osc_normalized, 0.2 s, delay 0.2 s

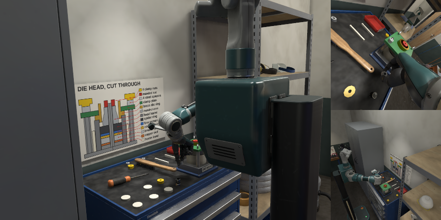R 446 -200 84, 0 0 -100, 24 -97 0, 4, tips 15 34 124, 16 60 125, 6 44 69, -10 41 61, -21 40 55. Base. Camera -296 634 496, 69 -70 -16, -72 -70 -4

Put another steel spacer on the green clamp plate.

[-0.081, -0.201, 0.180, 0.000, 0.000, 0.000, 1.00, 0.000, 0.000, 0.000, 0.000, 0.000, 0.000, 0.000, 0.001, -0.015, 0.000, 0.005, -0.008, -0.002, 0.005, -0.007, 0.000, 0.000, 0.000]
